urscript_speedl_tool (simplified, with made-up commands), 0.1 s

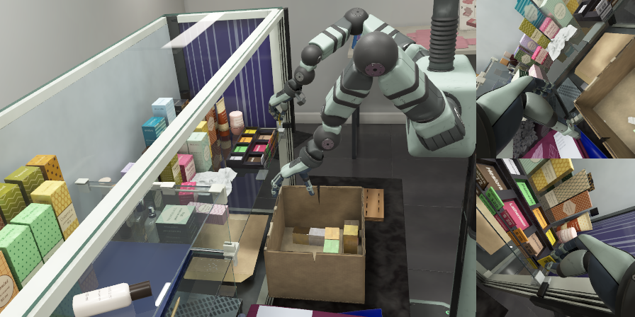R 72 700 1618, 2 97 23, -97 -3 24, 0, tips 13 33 105, 17 44 105, 4 46 105, -11 41 102. L 75 725 1147, -1 100 0, 97 1 -24, 81, tips 13 10 103, 18 -89 104, 3 -89 105, -11 -90 102. Base. Camera 1093, -5 46 88, 99 11 0

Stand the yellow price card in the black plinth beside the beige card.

right: speedl(in_tool([-0.016, 0.052, 0.066, 0.00, 0.00, 0.00]), a=5)
right: rq_move(255)
right: set_thumb([0.000, 0.000, 0.000])
right: set_index([0.000, 0.000, 0.000])
right: set_middle([0.000, 0.000, 0.000])
right: set_ring([0.000, 0.000, 0.000])
left: speedl(in_tool([0.000, 0.000, 0.000, 0.00, 0.00, 0.00]), a=5)
left: rq_move(0)
left: set_thumb([0.000, 0.000, 0.000])
left: set_index([0.000, 0.000, 0.000])
left: set_middle([0.000, 0.000, 0.000])
left: set_ring([0.000, 0.000, 0.000])
set_base([0.000, 0.000, 0.00])
